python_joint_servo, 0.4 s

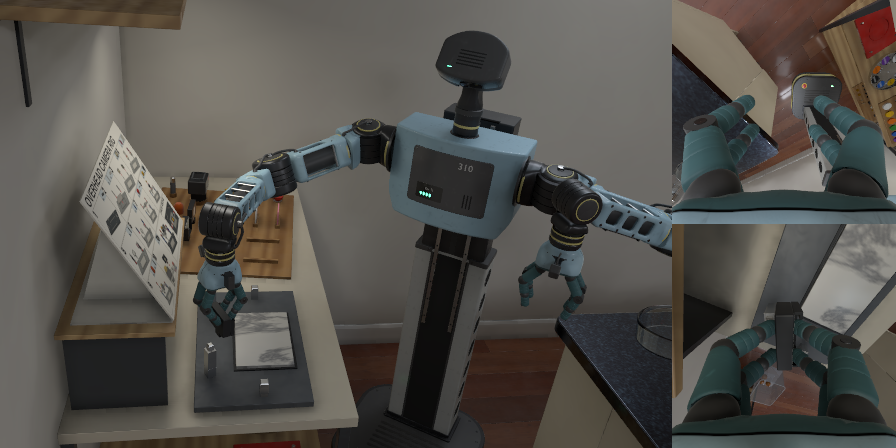R joints 75 34 -64 54 -110 97 45, 606 -306 172, -1 0 -100, -88 47 1, 11, tips 19 -13 130, 19 14 130, -19 14 130, -19 -13 130. L joints 82 79 -61 127 -78 108 -41, 361 301 299, 0 0 -100, 0 -100 0, 60, tips 19 38 131, 19 -38 131, -19 -37 131, -19 38 131. Torso joints 732. Base. Camera 1510 353 978, -81 -37 -46, -46 89 9
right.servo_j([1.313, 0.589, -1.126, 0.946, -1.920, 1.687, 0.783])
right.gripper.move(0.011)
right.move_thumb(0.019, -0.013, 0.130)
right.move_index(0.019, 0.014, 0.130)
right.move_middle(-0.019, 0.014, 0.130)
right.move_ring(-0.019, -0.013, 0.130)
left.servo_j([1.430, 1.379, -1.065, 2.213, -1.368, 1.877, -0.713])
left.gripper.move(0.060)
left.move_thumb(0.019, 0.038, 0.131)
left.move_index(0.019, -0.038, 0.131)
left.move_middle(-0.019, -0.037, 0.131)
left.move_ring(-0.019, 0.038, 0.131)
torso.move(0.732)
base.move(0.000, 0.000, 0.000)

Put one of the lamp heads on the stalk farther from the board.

right.servo_j([1.345, 0.510, -1.137, 0.811, -1.934, 1.658, 0.727])
right.gripper.move(0.000)
right.move_thumb(0.019, 0.007, 0.120)
right.move_index(0.019, -0.021, 0.107)
right.move_middle(-0.019, -0.021, 0.107)
right.move_ring(-0.019, 0.020, 0.109)
left.servo_j([1.430, 1.380, -1.065, 2.213, -1.367, 1.876, -0.713])
left.move_thumb(0.019, 0.039, 0.131)
left.move_index(0.019, -0.037, 0.131)
left.move_middle(-0.019, -0.038, 0.131)
